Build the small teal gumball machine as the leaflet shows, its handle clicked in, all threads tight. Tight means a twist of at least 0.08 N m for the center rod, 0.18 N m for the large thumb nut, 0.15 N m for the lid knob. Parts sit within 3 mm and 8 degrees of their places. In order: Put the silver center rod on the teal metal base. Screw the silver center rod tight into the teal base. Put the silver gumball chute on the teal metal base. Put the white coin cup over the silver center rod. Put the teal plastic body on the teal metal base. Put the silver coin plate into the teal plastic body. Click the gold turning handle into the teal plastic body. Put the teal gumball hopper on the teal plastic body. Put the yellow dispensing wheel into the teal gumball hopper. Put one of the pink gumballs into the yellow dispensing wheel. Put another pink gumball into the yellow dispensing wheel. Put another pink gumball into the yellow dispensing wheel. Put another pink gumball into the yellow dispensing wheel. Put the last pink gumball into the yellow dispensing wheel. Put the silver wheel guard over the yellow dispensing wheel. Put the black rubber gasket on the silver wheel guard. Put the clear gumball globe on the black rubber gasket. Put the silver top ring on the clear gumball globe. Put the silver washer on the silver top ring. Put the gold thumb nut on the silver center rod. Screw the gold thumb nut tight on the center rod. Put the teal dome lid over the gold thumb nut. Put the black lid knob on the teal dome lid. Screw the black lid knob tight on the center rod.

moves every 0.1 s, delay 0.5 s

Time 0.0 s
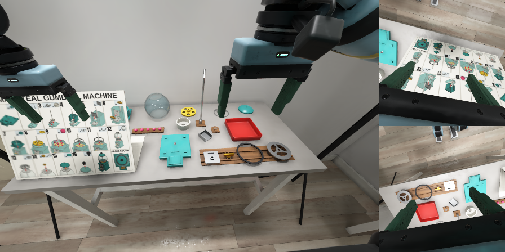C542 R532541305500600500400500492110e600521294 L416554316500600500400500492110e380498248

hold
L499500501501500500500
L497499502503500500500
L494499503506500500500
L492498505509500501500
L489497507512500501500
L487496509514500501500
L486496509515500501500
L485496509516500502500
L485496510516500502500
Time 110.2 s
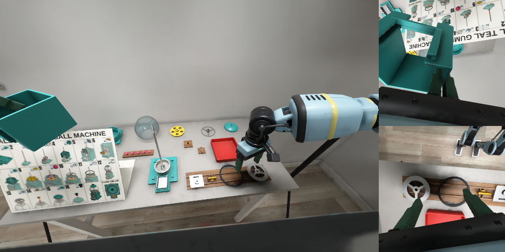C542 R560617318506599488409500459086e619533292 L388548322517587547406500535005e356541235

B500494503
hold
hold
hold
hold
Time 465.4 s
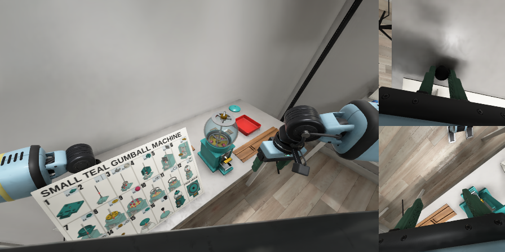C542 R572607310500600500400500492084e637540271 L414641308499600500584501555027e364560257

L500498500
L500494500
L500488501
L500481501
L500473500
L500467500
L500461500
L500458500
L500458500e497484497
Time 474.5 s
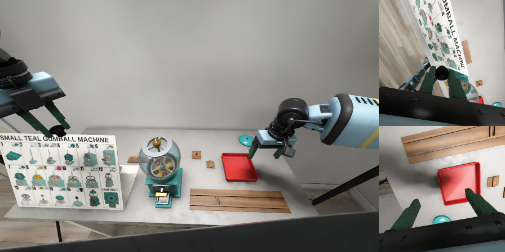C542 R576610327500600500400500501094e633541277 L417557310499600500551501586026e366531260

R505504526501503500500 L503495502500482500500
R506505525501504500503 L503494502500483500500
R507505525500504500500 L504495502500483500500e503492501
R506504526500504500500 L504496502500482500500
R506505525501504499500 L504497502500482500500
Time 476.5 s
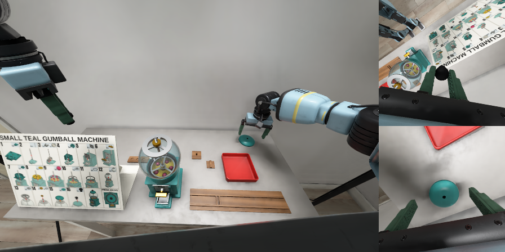C542 R586627371500600500403500525109e609551301 L424550313500600500426500567026e371521263

R502507504500501500500 L501499500500491500500
R501504503 L501499500500494500500
hold
hold
hold
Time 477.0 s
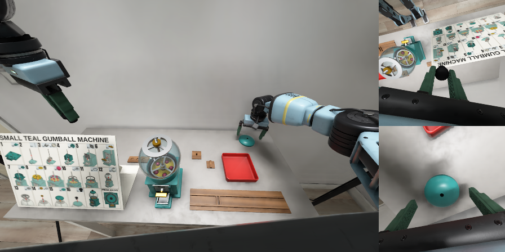C542 R587634375501600500404501528109e603556304 L426549314500600500409500542026e373520264

R500502500
R501503500
R500505500
R500506500
R500508500
R501509500500500500496
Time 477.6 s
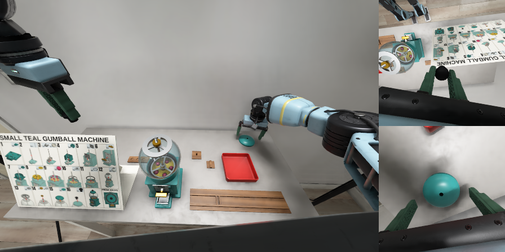C542 R587635376501600500404501528109e602557305 L426549314500600500407500537026e373519265

R500510500
R500510500
R500508500
R500506501
R500505500
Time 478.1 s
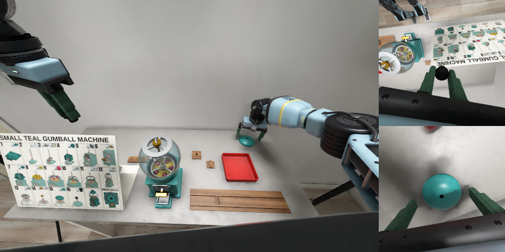C542 R587639376501600500404501528108e601559305 L426549314500600500407500537026e373519265

R500504500501500500503
hold
R500500500500500500496
hold
R500500500500500500472
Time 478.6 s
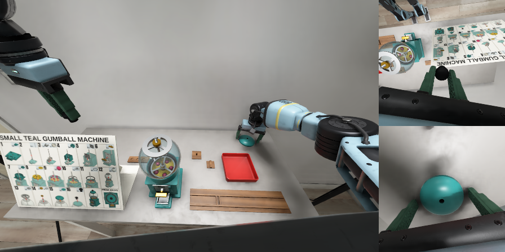C542 R587643376500600500404501528105e599561305 L426549314500600500407500537026e373519265

hold
hold
hold
hold
hold
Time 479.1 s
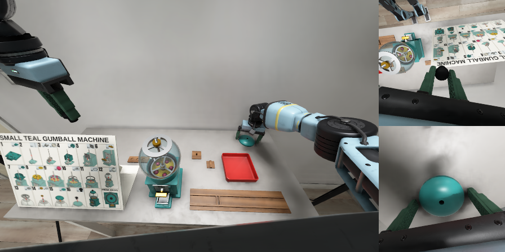C542 R587644376500600500404500528098e599562305 L426549314500600500407500537026e373519265

R500497500
R500494500
R499489499
R498485498e505487499
R496478496500499500500
R492472494499498500500
R487470490499496500500
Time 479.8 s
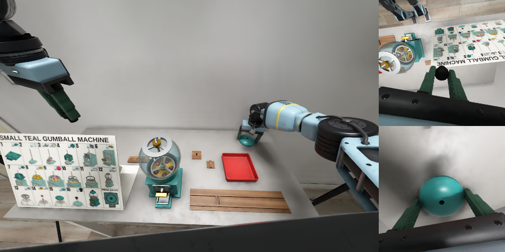C542 R587642376501600500404500528089e600561305 L426549314500600500407500537026e373519265

R483467488500495500500
R481465486500495500500
R480464485499495501500
R480465484499494501500
R478465485500494500500
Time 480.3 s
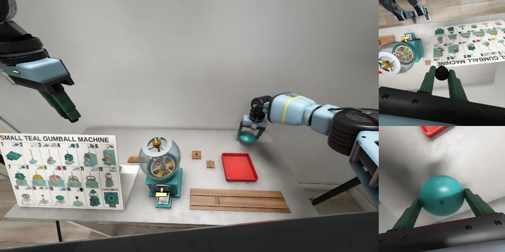C542 R583630374501600500403501525089e605552303 L426549314500600500407500537026e373519265

R477467485500494500500
R475469484499494500500e499481498
R472473483499494500500
R469476483499493500500
R467476483500492500500
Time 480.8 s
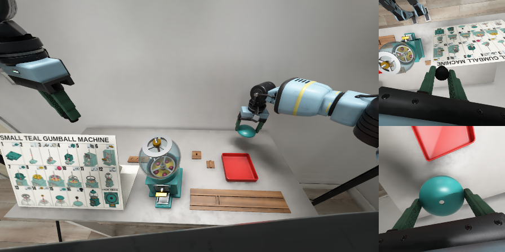C542 R572611366500600501401500514089e610541300 L426549314500600500407500537026e373519265

R466476482500493500500
R466477482500493500500
R467478482499493500500
R467477483499493501500e486485504
R467477482500493501500
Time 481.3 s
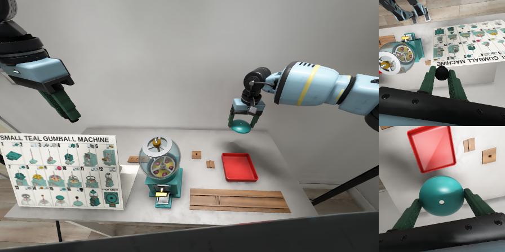C542 R557596357501600500400501502089e608533300 L426549314500600500407500537026e373519265

R467477482500493500500
R467477483500493500500
R467477483500493500500
R467477482500493500500
R467477483499493500500
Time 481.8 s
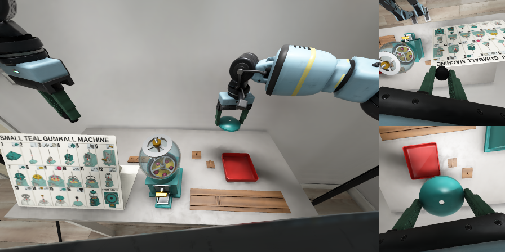C542 R538583347500600500401500488089e601526302 L426549314500600500407500537026e373519265

R467477483499493500500e475484502
R467479483500493500500
R467482483500493500500
R468487483500494500500
R469490484500494501500
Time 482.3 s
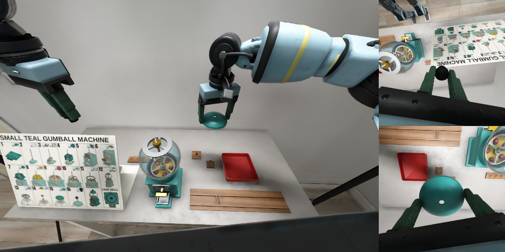C542 R520570337501600500403501475089e590519305 L426549314500600500407500537026e373519265

R470495484500494501500
R470499484500495500500e475495500
R470501485500495500500
R471502485500495500500
R474504486500496500500
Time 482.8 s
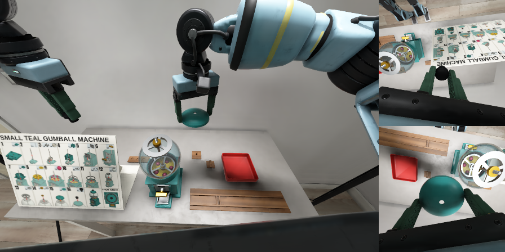C542 R502562328501600500407501463089e576513306 L426549314500600500407500537026e373519265

R478503488500497501500
R482504491500497501500
R485505493
R487506494
R489506495
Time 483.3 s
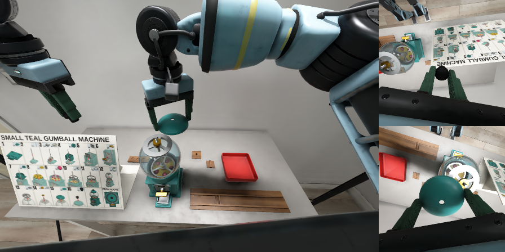C542 R486562320501600500411501455089e562512307 L426550315500600500407500537026e373519265

R491506496
R492505496
R495503497e494498498
R497502498
hold
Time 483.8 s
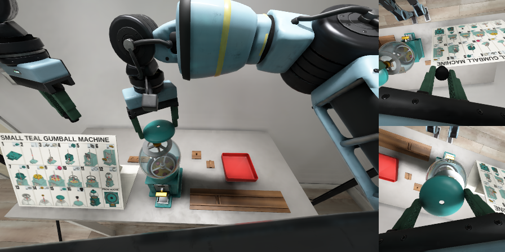C542 R478565316500600500412500452089e555513307 L426550314500600500407500537026e373519265

hold
R500500501
hold
hold
hold
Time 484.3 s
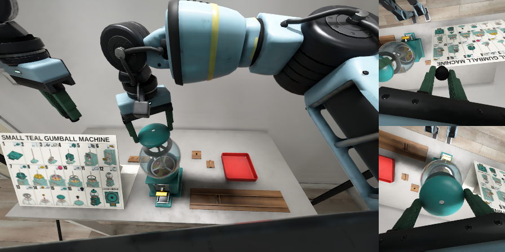C542 R475567315500600500412500452089e552513307 L426550315500600500407500537026e373519265

R500501500
R501503500
R501504500
R501505500
R500506500
R500506500
